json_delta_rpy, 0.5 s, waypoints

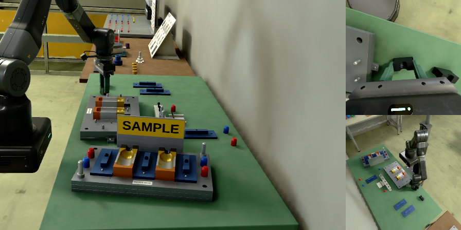R 343 437 895, 0 0 -100, -36 93 0, 50. Base. Camera 423 -1146 1412, 13 92 -37, 99 -12 6

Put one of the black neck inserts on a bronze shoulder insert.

{"arm": {"position": {"x": 0.2, "y": -0.5, "z": 16.7}, "rotation": {"roll": 0.1, "pitch": 0.0, "yaw": 0.0}, "grip": 0.36}, "base": {"forward": -0.1, "left": 0.0, "turn_left": 0.0}}
